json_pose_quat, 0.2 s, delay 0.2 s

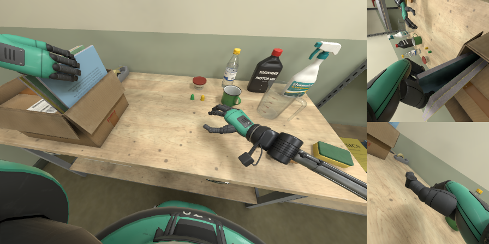R 429 -68 71, 41 40 -82, 63 52 57, 19, tips 92 66 76, 21 100 126, 4 100 125, -12 100 122, -29 98 105. L 385 405 273, 75 21 -62, -7 97 24, 17, tips 15 -31 124, 21 -62 125, 4 -62 125, -13 -62 121, -28 -65 109. Camera 107 12 455, 63 11 -77, 16 -99 -1
{"right": {"position": [0.429, -0.068, 0.071], "rotation": [0.105, 0.400, 0.866, 0.282], "gripper": 0.019, "thumb": [0.092, 0.066, 0.076], "index": [0.021, 0.100, 0.126], "middle": [0.004, 0.100, 0.125], "ring": [-0.012, 0.100, 0.122], "little": [-0.029, 0.098, 0.105]}, "left": {"position": [0.385, 0.405, 0.273], "rotation": [0.417, 0.019, 0.900, 0.126], "gripper": 0.017, "thumb": [0.015, -0.031, 0.124], "index": [0.021, -0.062, 0.125], "middle": [0.004, -0.062, 0.125], "ring": [-0.013, -0.062, 0.121], "little": [-0.028, -0.065, 0.109]}}

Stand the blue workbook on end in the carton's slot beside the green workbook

{"right": {"position": [0.429, -0.067, 0.072], "thumb": [0.093, 0.066, 0.076], "index": [0.021, 0.100, 0.125], "ring": [-0.012, 0.101, 0.122], "little": [-0.028, 0.099, 0.104]}, "left": {"position": [0.364, 0.419, 0.312], "rotation": [0.417, 0.018, 0.900, 0.124], "gripper": 0.018, "thumb": [0.015, -0.029, 0.124], "ring": [-0.013, -0.063, 0.121]}}
